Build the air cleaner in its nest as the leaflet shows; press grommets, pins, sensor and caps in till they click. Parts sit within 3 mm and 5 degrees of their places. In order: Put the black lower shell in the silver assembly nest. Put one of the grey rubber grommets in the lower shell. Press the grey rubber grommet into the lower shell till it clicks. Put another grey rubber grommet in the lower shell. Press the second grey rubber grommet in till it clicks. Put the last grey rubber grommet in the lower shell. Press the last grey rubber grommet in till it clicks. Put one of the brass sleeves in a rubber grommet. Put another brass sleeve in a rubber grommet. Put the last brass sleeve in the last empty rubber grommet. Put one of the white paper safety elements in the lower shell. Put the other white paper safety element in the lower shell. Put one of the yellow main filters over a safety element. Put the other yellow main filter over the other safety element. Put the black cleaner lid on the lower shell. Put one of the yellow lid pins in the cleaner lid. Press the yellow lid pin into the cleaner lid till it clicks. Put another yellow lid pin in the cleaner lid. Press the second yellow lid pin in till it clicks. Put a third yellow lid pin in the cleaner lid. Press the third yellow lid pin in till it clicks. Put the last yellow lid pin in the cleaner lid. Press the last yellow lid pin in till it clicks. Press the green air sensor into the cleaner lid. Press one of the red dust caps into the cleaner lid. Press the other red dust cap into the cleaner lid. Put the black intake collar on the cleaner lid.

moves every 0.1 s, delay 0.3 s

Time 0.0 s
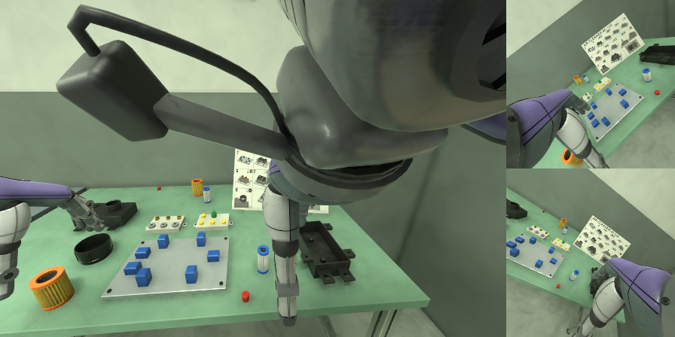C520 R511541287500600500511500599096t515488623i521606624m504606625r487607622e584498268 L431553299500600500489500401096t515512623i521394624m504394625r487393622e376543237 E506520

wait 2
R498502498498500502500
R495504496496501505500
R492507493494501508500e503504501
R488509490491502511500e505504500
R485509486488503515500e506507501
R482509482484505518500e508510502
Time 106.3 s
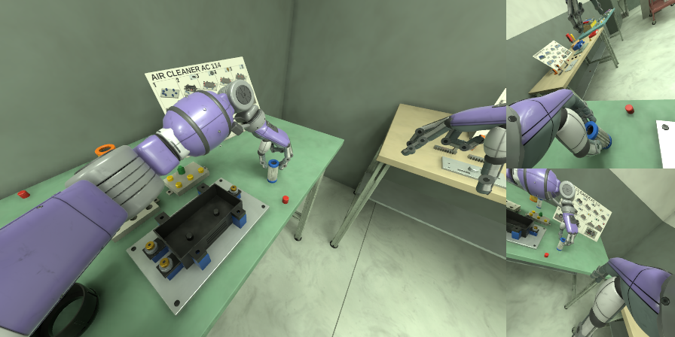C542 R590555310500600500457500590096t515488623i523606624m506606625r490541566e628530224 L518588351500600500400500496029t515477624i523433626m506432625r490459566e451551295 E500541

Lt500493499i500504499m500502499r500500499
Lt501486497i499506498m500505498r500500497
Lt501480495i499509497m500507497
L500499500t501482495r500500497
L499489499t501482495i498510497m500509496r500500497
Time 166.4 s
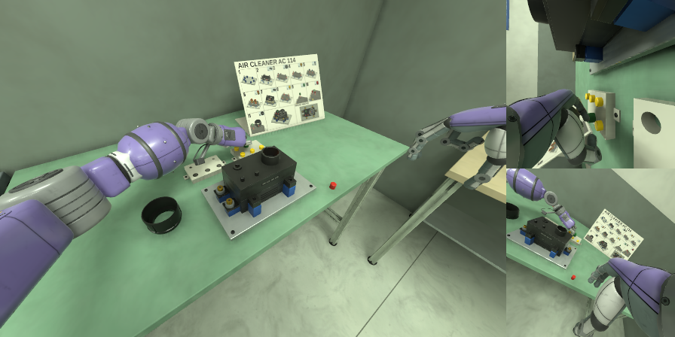C542 R590555310500600500456500590075t515502624i524592625m506591625r490540566e628530224 L487596390496566575400503493016t517475606i517431608m506456575r490460567e429557290 E500541

hold
hold
L501504500
L501509500
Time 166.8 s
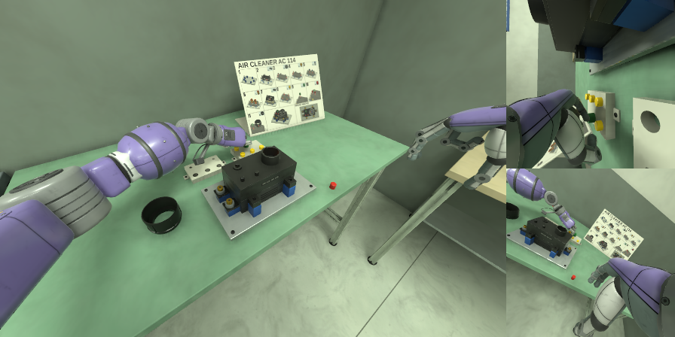C542 R590555310500600500456500590075t515502624i524592625m506591625r490540566e628530224 L487596390497566575400503493016t517475606i517431608m506456575r490460567e429557290 E500541

L501511501e503502500
L500510501500499500500
hold
L500502500
hold
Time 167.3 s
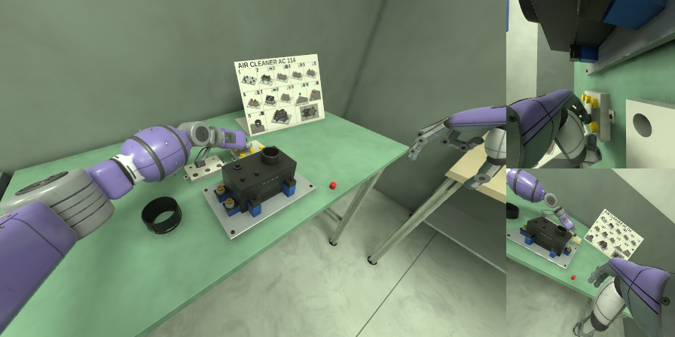C542 R590555310500600500456500590075t515502624i524592625m506591625r490540566e628530224 L487599390497566575400503493016t517475606i517431608m506456575r490460567e431558290 E500541

Lt501500501
Lt501498501i500503500
Lt501496501i500505500
Lt501496500
Lt501496500i500505500
Li501505500
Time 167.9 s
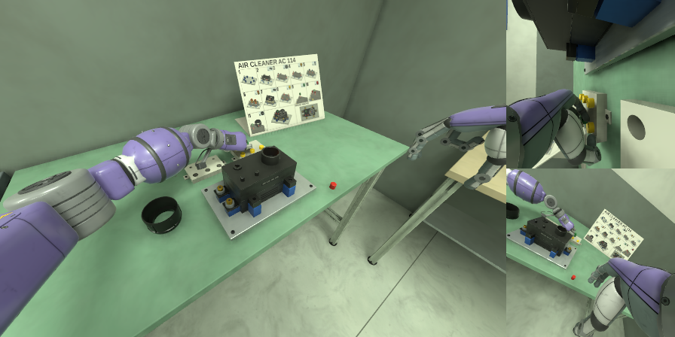C542 R590555310500600500456500590075t515502624i524592625m506591625r490540566e628530224 L487600390496566575400503493014t516474606i517433608m506456575r490460567e431558290 E500541

hold
Lt501498500i501505500
Lt501501500i500501500r500500499
Lt501499499i500503498m500500498r500500498
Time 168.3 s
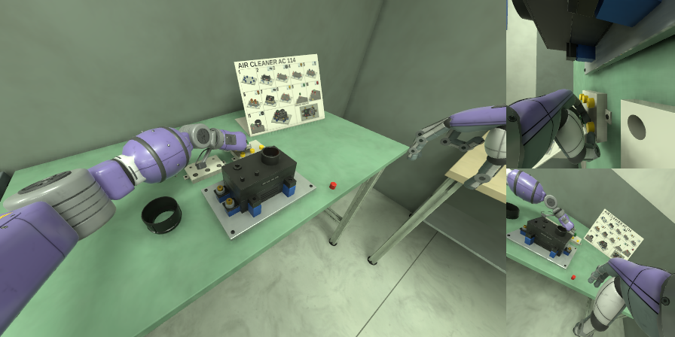C542 R590555310500600500456500590075t515502624i524592625m506591625r490540566e628530224 L487600391496566575400503493007t517470606i518438608m506456575r490460567e431558290 E500541

Lt501496498i501505497m500500497r500500497
L499500500t501495498m500500497r500500497
L500491500t501494498i501506498m500500497r500500497
L500481500t501496499m500500497r500500497
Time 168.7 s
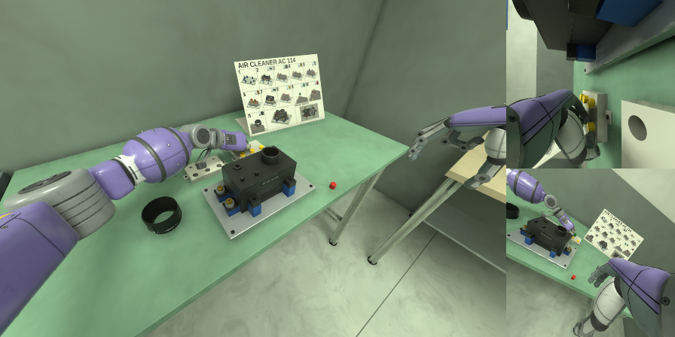C542 R590555310500600500456500590075t515502624i524592625m506591625r490540566e628530224 L487600391496566575400503493006t517469606i518440607m506456573r490460565e431558290 E500541

L500473500t500498500i500504499m500500497r500500497
L502469498500498500500t500499500i500503499m500500497r500500497
L508463490500496500500m500500497r500499498
L514460482500494500500t500499499
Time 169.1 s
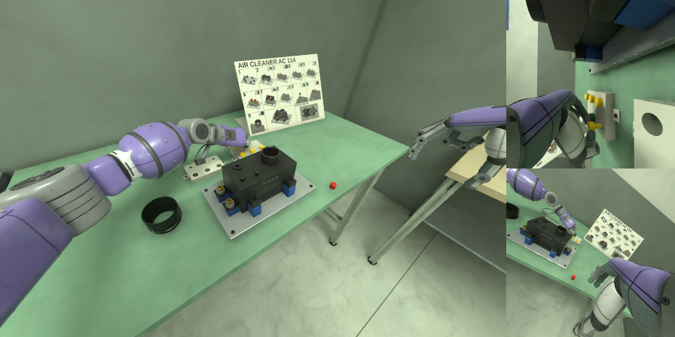C542 R590555310500600500456500590075t515502624i524592625m506591625r490540566e628530224 L487593390496566575400503493005t518468606i518440608m506456569r490460561e429554290 E500541

L522467472499493500500i501504498
L528476465499492500500t500498498i501505497
L531479462500490500500i501504498
L530480463500489499500i501505498
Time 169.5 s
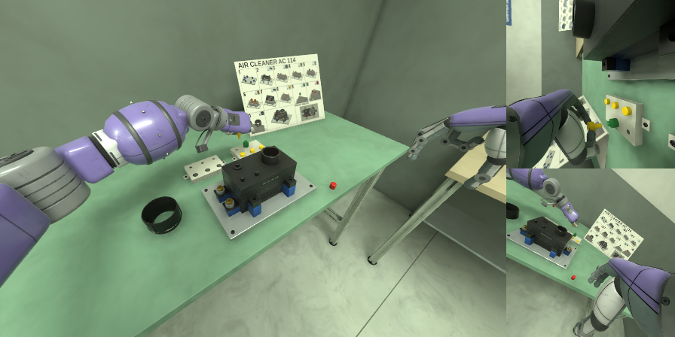C542 R590555310500600500456500590075t515502624i524592625m506591625r490540566e628530224 L492578383490566575401502485005t518468606i518439608m506456566r490459559e424547290 E500541

L531481462500489499500t500498499m500499499r500499499
L532481461500489500500t500497498i501506497m500499498r500499498e520495508
L531481462500489500500m500499498e526491510
L531482462499489500500t500496498i501507496m500500498r500499498
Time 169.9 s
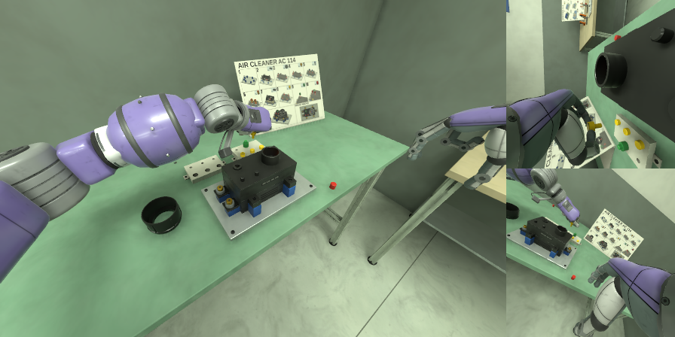C542 R590555310500600500456500590075t515502624i524592625m506591625r490540566e628530224 L505569366479566572405503470005t518468606i518440608m506456566r490458559e427547292 E500541

L531486461499490500500
L531491460500491501500m500500499
L527509466500492501500
L522528474500492500500
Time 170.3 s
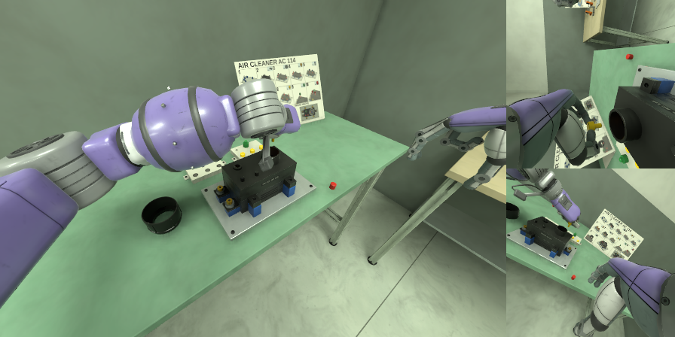C542 R590555310500600500456500590075t515502624i524592625m506591625r490540566e628530224 L518561349469566568411504455005t518467606i518440608m506455563r490457556e439544296 E500541

L514541484499494500500t499497498i501506497e519519498
L505544494499496501500t499496498i501507497e508519496
L501537499e502518496
L500525500t500498499i501505498e499513497
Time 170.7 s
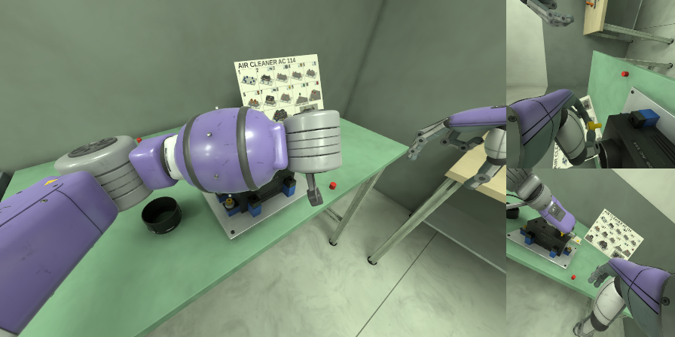C542 R590555310500600500456500590075t515502624i524592625m506591625r490540566e628530224 L527571337461566564416503446005t518467606i518440608m506455563r490457556e451549296 E500541

L500513500t500500499i501504498m500500501r500500501
Lm500501502r500501502
L500501500m500501503
Lr500501502
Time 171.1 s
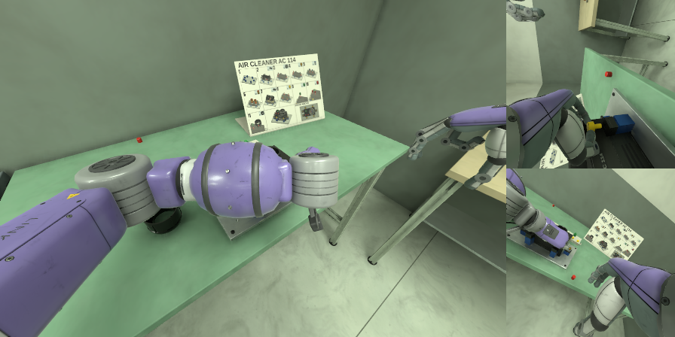C542 R590555310500600500456500590075t515502624i524592625m506591625r490540566e628530224 L527582337459566563417502444005t517468606i518440608m506455563r490457556e452554295 E500541

hold
hold
hold
L499500500
L498500501
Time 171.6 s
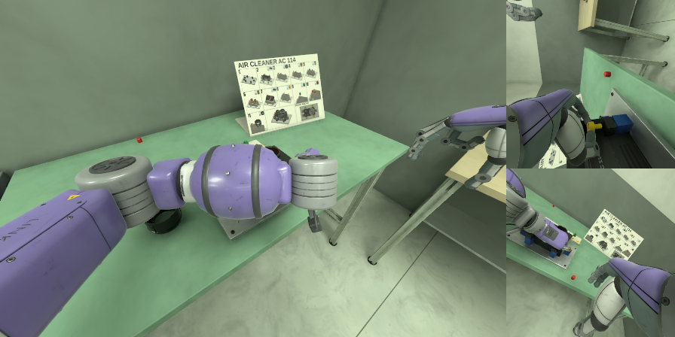C542 R590555310500600500456500590075t515502624i524592625m506591625r490540566e628530224 L527582337459566563417502444005t517468606i518440608m506456566r490458559e452554295 E500541

L498500501
L499501500
L500502500
L500503500
L500503500
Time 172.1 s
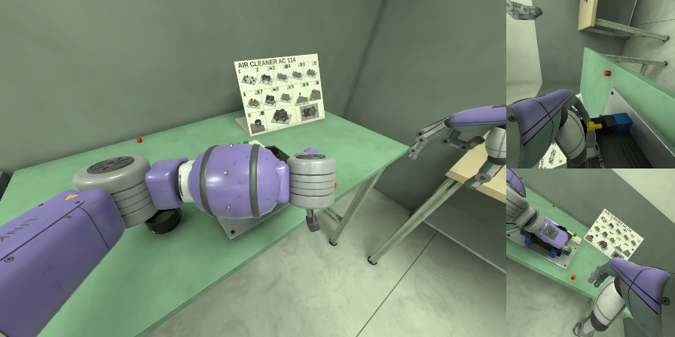C542 R590555310500600500456500590075t515502624i524592625m506591625r490540566e628530224 L527583337460566563417502444005t517468606i518440608m506456566r490458559e451554295 E500541

L500503500
hold
L499501499
L500501500
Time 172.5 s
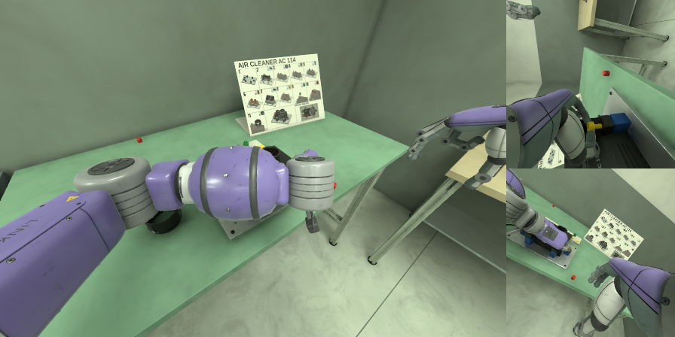C542 R590555310500600500456500590075t515502624i524592625m506591625r490540566e628530224 L527584337459566563417502444005t517468606i518440608m506456566r490458559e451555294 E500541

L501501501
L501501500
L500501499
hold
